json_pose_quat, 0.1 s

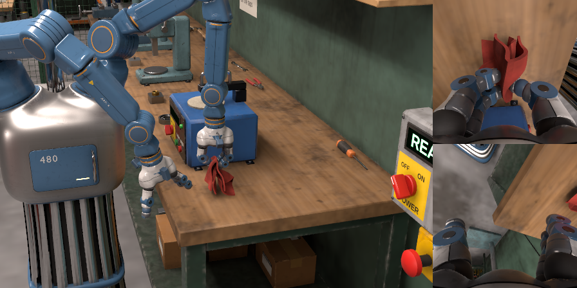R 345 251 937, -6 27 -96, -48 84 26, 115, tips 0 -71 116, 15 70 118, -15 71 117. L 185 437 944, 0 1 -100, -4 -100 -1, 7, tips 0 15 113, 15 -14 115, -15 -13 115. Camera 1710 8 1682, -88 25 -40, 27 96 0
{"right": {"position": [0.345, 0.251, 0.937], "rotation": [0.007, -0.251, 0.958, 0.137], "gripper": 0.115, "thumb": [0.000, -0.071, 0.116], "index": [0.015, 0.070, 0.118], "middle": [-0.015, 0.071, 0.117]}, "left": {"position": [0.185, 0.437, 0.944], "rotation": [0.004, -1.000, 0.022, 0.000], "gripper": 0.007, "thumb": [0.000, 0.015, 0.113], "index": [0.015, -0.014, 0.115], "middle": [-0.015, -0.013, 0.115]}}

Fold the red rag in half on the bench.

{"right": {"position": [0.346, 0.251, 0.937], "index": [0.015, 0.069, 0.118]}, "left": {"position": [0.186, 0.436, 0.957], "rotation": [0.000, -1.000, 0.022, 0.003], "gripper": 0.000, "thumb": [0.000, 0.011, 0.111], "index": [0.015, -0.012, 0.113], "middle": [-0.015, -0.010, 0.113]}}
